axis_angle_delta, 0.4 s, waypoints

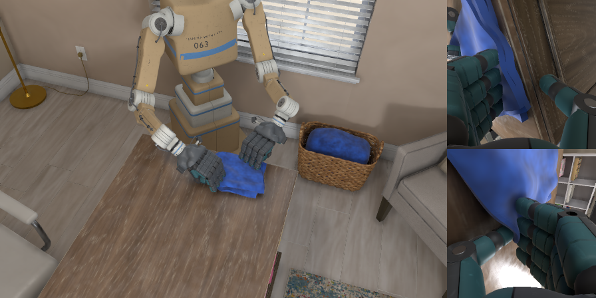R 773 -298 825, 66 51 -56, 42 37 83, 1, tips 0 -25 177, 43 2 183, 14 2 183, -14 2 183, -43 2 183. L 723 -89 783, 25 -70 -66, -22 63 -75, 56, tips 0 42 180, 43 -40 183, 14 -40 183, -14 -40 183, -43 -40 183. Camera 1728 -751 2145, -61 31 -73, 45 89 0

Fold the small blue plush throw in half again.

right position: -1.1 -0.3 -0.1; rotation: -0.98 -0.15 0.09 0.1; gripper: 0.0; thumb: 0.0 1.7 -0.6; index: 0.0 -0.9 -0.4; middle: 0.0 -0.9 -0.4; ring: 0.0 -0.9 -0.4; little: 0.0 -0.8 -0.5
left position: -0.6 0.6 -0.4; rotation: 0.77 0.62 0.16 0.6; gripper: 5.5; thumb: 0.0 0.0 0.0; index: 0.0 0.2 0.0; middle: 0.0 0.2 0.0; ring: 0.0 0.2 0.0; little: 0.0 0.2 0.0
